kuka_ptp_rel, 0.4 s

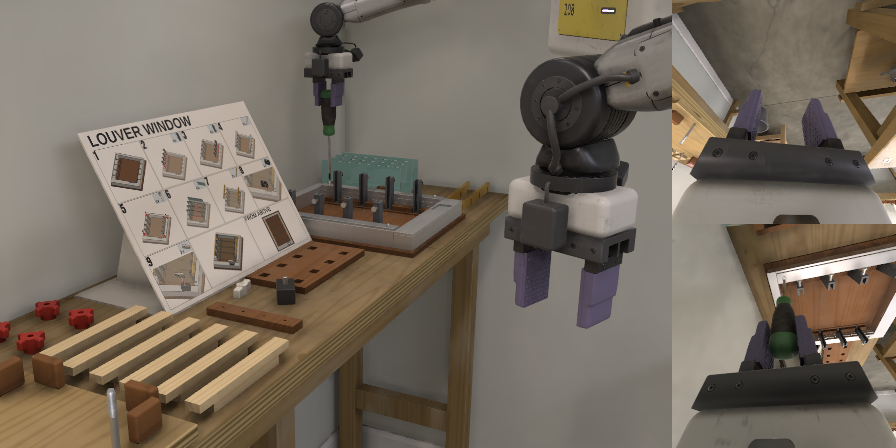R joints 32 89 -51 79 93 -71 -68, 369 -698 238, 0 0 -100, -83 55 0, 29. L joints 32 91 -67 137 64 -66 86, 266 401 200, 0 1 -100, -57 82 0, 52. Torso joints 590. Base. Camera 527 1003 453, -10 -95 -28, -99 10 0

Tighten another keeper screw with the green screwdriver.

R: PTP_REL {A1 -0.28, A2 -0.31, A3 -0.20, A4 -0.27, A5 -0.09, A6 0.51, A7 -0.06}
R: GRIP(0.4)
